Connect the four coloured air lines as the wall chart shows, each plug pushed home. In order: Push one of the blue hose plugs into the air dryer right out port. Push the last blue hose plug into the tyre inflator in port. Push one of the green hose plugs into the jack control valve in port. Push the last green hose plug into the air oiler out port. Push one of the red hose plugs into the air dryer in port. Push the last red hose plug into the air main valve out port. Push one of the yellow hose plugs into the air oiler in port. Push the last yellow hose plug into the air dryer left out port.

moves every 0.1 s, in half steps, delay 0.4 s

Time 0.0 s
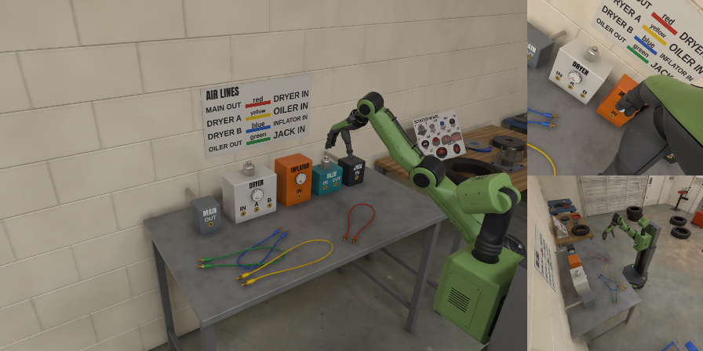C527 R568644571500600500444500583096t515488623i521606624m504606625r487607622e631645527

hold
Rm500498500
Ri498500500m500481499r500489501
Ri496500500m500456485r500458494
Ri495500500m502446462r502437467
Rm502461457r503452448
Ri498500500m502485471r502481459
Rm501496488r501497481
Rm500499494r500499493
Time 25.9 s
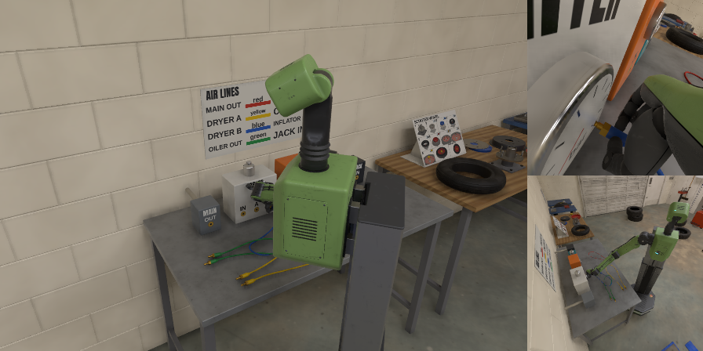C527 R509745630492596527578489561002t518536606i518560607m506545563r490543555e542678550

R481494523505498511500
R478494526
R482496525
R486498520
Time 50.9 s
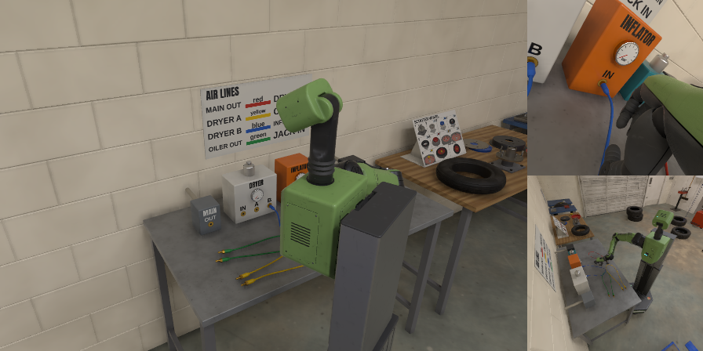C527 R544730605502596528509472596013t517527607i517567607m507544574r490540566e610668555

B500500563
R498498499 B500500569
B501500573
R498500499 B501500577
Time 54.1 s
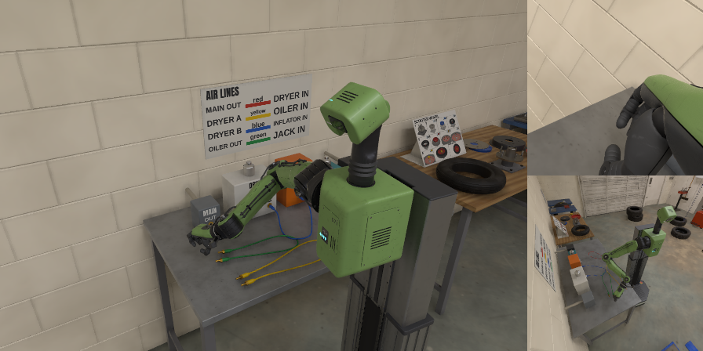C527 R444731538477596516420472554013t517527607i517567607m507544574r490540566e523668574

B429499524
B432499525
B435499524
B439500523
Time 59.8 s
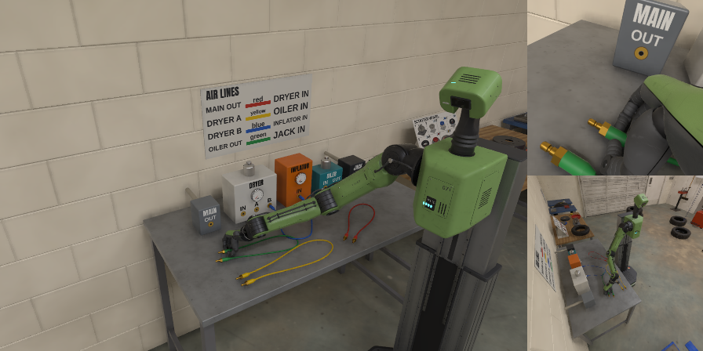C527 R461755562466593486451495587003t518534605i518559607m507544572r490540564e561696567

Rt501507497i500490494m500500497
Rt501509496m500500497r500501497
R500498500t502513494i503485491m500500497
R500484500502500501500t502517491i504482488r500501498
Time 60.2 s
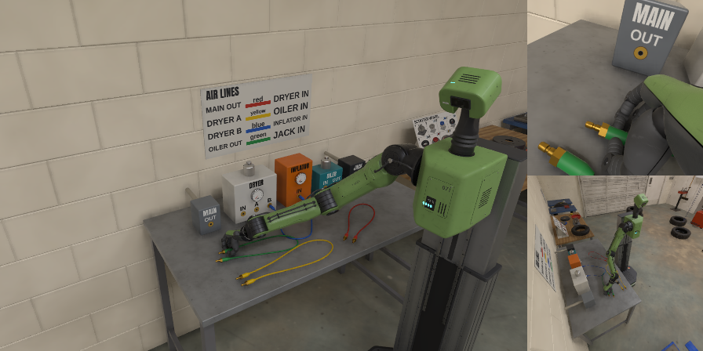C527 R462754563466593486451495587002t518534605i518558608m507544568r490540560e561696568

R504468499505500503500t502514493i503485490m500501498r500501498
R515454502507500504500t502509496i502489494m500501498
R534444504510500506500t501506497i501492495r500501499
R561436505512506507500t501507497i500491495
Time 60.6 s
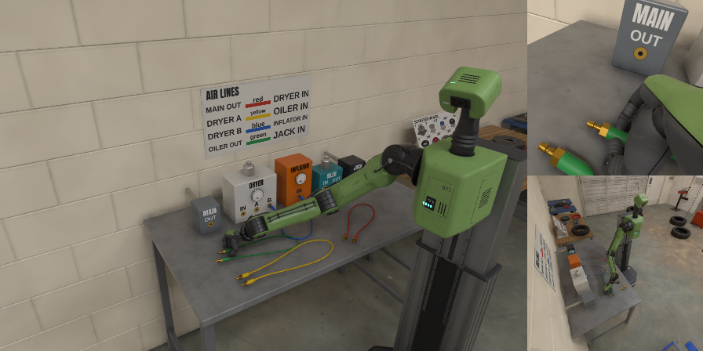C527 R462754563466593486451495587002t518534605i519558608m507544564r490541557e561695568

R586440505512512505500t501510496i501488493
R607450506509520504500t502512495i503486492
R616466504507526502500t502514493i503485490
R613486505504530499500t503516492i504484489
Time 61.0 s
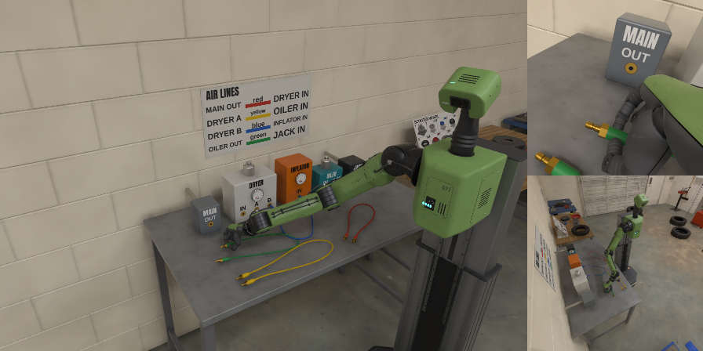C527 R469742564462592494453486587002t518534605i518558608m507545562r490543555e565692579

R598502506500530498500t503517491i504482488
R574514506498526499500
R549514504497520497500
R523510502i504483489
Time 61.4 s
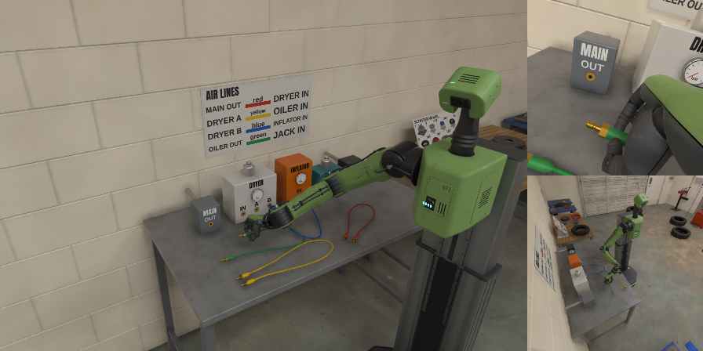C527 R489734565459591504466481592002t518535605i519558608m507545562r490543555e573687591

R506504499t502512494i503487492r500501500
Rt501507497i502491495r500501499
Ri502492495
hold
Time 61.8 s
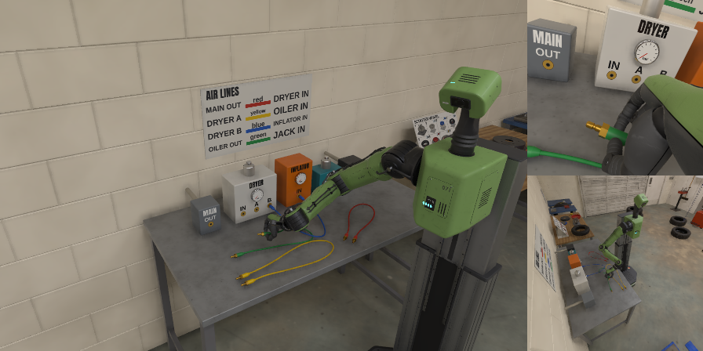C527 R503736567461592509481482597002t518535605i518558607m507545562r490543555e577688591

Rr500500501 B500500497
B499500491
B497500481
B496500471
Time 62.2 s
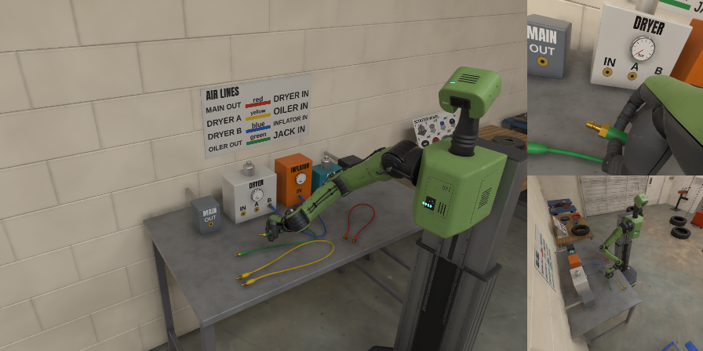C527 R503736567461592509482482597003t518534605i519558608m507545562r490544555e577689591

R503500503 B495500461
B494500453
R502498501500502500500 B492500445
B492500438
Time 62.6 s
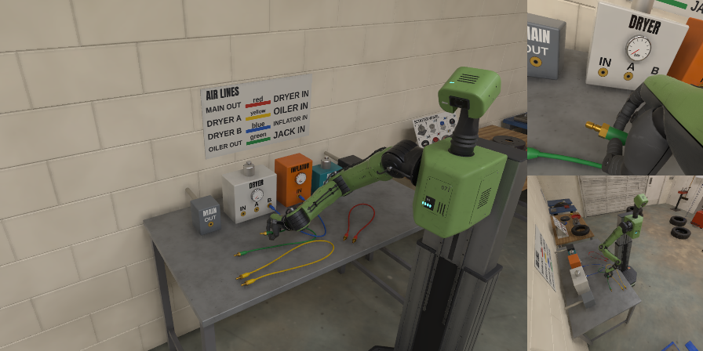C527 R506736572462592511485482597003t518534605i519558608m507545562r490544556e581689595

B491501432
B490501427
B489501423
R502500501 B490501420
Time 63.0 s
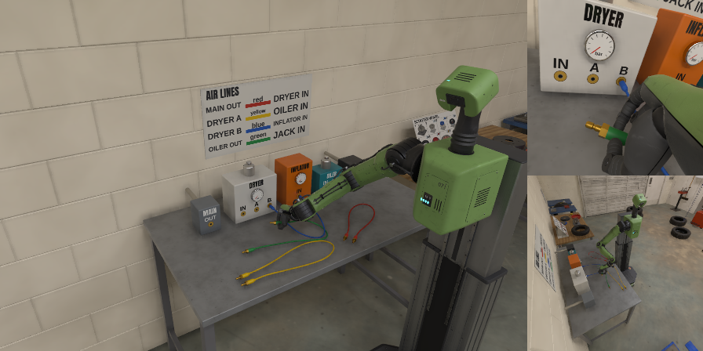C527 R521736598464592518503482598003t518534605i519558608m507545562r490544556e598689607

B489501417
B489501417
B489501417
B489501420
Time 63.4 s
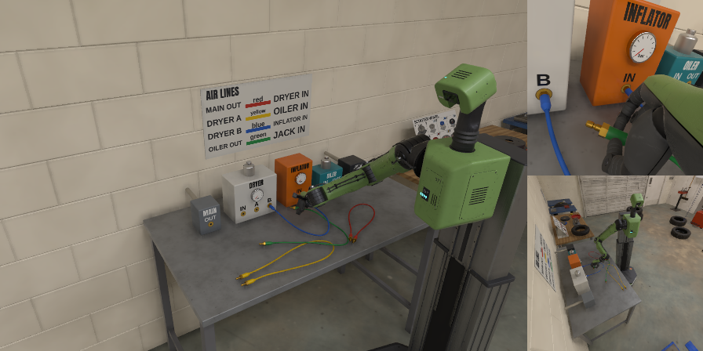C527 R544736624468592524522482596003t518534605i519558608m507545562r490544556e624689619

B489501422
Rt500509496i501489494 B490501426
Rt501511495i502487493 B491501430
Rt500510496i502489494 B492501436
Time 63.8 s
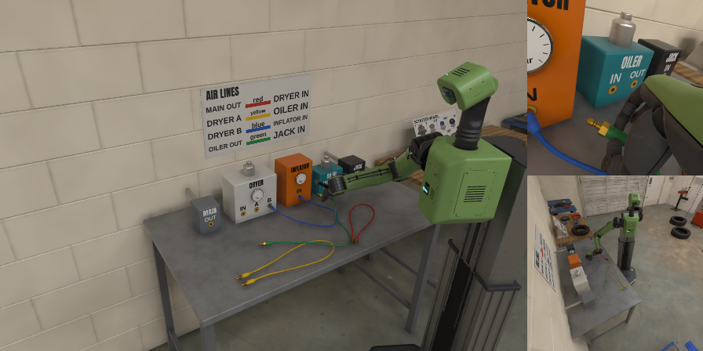C527 R583736652476592532547482586003t519534606i519558608m507545562r490544556e655689624

Rt500508496i502491495 B492501443
R498498499t500507497 B493501451
Ri502492495 B494500459
B496500468
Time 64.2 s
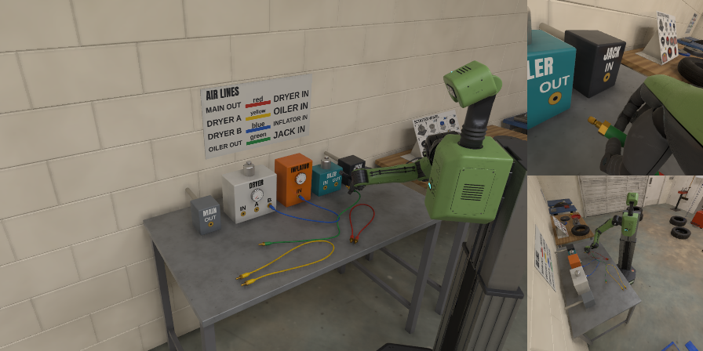C527 R614736664483592536563482576003t520534606i518558608m507545562r490544556e682689623

B497500477
B499500487
R498498499500498500500
hold
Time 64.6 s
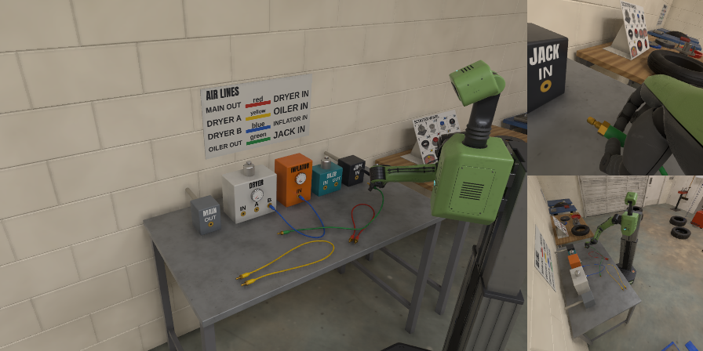C527 R639736669488592538573482566003t520534606i519558608m507545562r490544556e698689620

R498500500
hold
hold
hold
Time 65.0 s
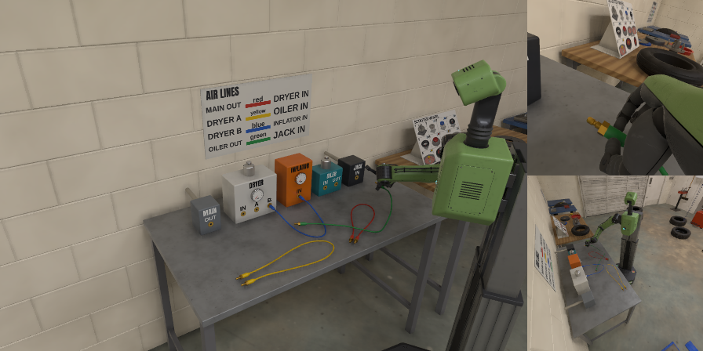C527 R642736670489592538574482565003t520534606i519558608m507545562r490544556e701689619

hold
hold
hold
hold
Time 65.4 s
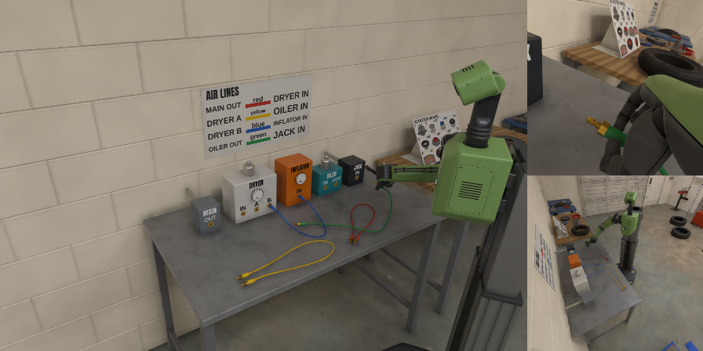C527 R642736670489592538574482565003t520534606i519558608m507545562r490544556e701689619

hold
hold
hold
hold
Rt499508496
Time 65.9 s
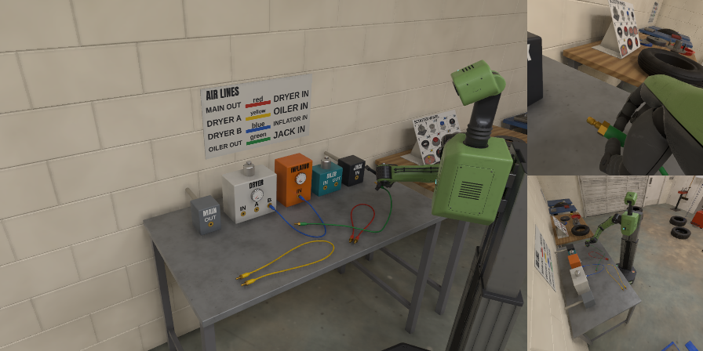C527 R642736670489592538574482565003t520534606i519558608m507545562r490544556e701689619

hold
hold
hold
hold
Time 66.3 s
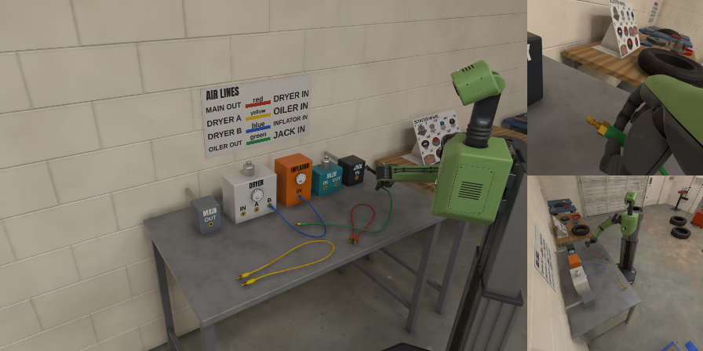C527 R642736670489592538574482565003t519534606i519558608m507545562r490544556e701689619

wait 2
R499498502
R490490519501496496500
R481484540500494492500
R470494563494496491500
R463510577488500493500
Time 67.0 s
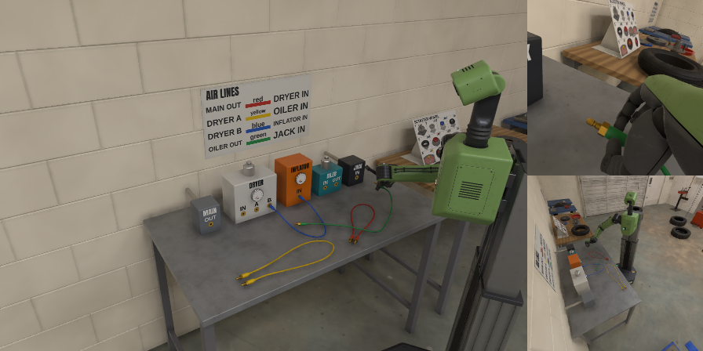C527 R642736670489592538574482565003t519534606i519558608m507545562r490544556e701689619

R465526577483506496500t500509496i501491495
R473536564481510499500t500511495i501489494m500500501
R481536548484510500500t501513493i502487492
R486530534488508503500t501515492i503486491
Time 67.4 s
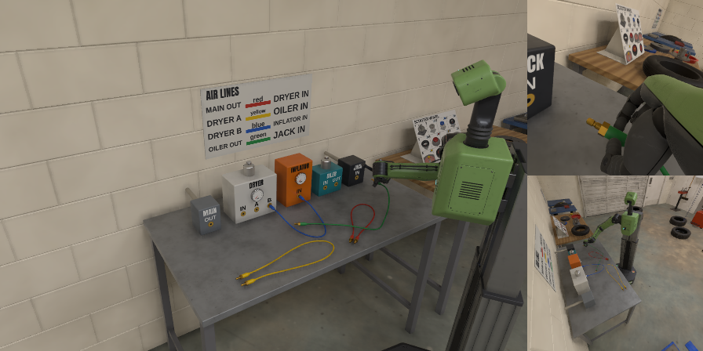C527 R638735680492593535571481567003t519534606i519558608m507545562r490544556e691691621

R488522526491506504500t502516491i503484490
R489514521495504503500t502518490i501482488
R493506512499502502500i503483489
hold
